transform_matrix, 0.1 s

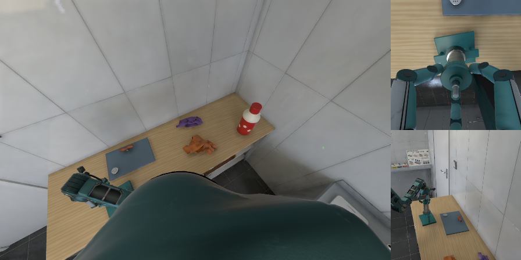R 334 394 221, 0 0 -100, -38 -92 0, 55, tips 0 -36 152, 32 19 152, -30 18 152. Base. Camera 97 -22 924, 52 -18 -84, -32 -95 0
matrix: 0.924 -0.383 0.002 0.334 -0.383 -0.924 0.004 0.394 0.000 -0.004 -1.000 0.221; gripper: 0.055; thumb: 0.000 -0.036 0.152; index: 0.032 0.019 0.152; middle: -0.030 0.018 0.152
base: 0.000 0.000 0.000

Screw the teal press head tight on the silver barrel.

matrix: 0.964 -0.265 0.001 0.334 -0.265 -0.964 -0.002 0.392 0.001 0.002 -1.000 0.221; gripper: 0.058; thumb: 0.000 -0.037 0.152; index: 0.034 0.020 0.152; middle: -0.032 0.019 0.152
